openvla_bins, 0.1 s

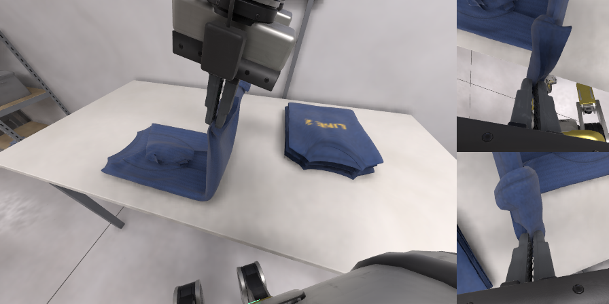R 45 -216 389, -23 56 79, -93 -36 -1, 4. L -18 -53 228, -24 62 74, 93 37 -1, 5. Base. Head -14 46. Camera 404, 0 -70 -72

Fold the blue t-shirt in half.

117 127 132 128 128 128 0 117 128 132 128 127 129 0 128 128 128 128 128
